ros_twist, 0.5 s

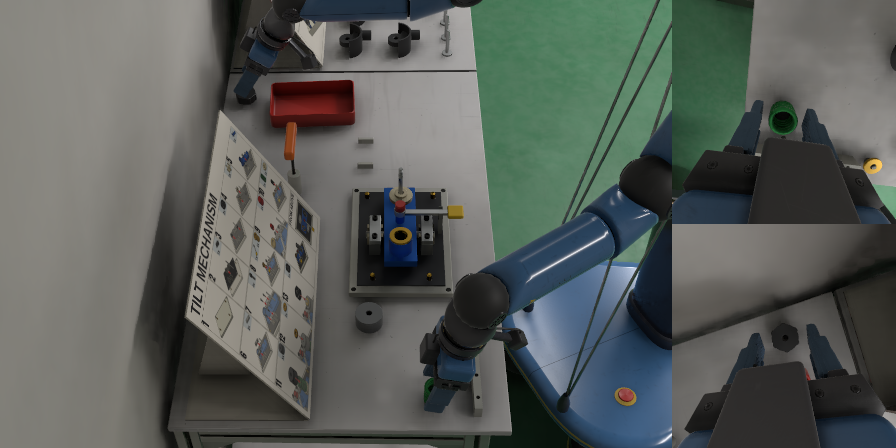R 676 -512 56, 41 -28 -87, -56 -83 0, 56. L 660 288 35, 22 -11 -97, -43 -90 0, 52. Base. Camera 1071 986 1286, -24 -63 -74, -92 40 -4

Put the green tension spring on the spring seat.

right_twist: {linear: {x: 0.000, y: 0.000, z: 0.000}, angular: {x: 0.00, y: 0.00, z: 0.00}}
right_gripper: {position: 0.056}
left_twist: {linear: {x: -0.001, y: -0.001, z: -0.016}, angular: {x: 0.00, y: 0.00, z: 0.00}}
left_gripper: {position: 0.024}
cmd_vel: {linear: {x: 0.000, y: 0.000}, angular: {z: 0.000}}
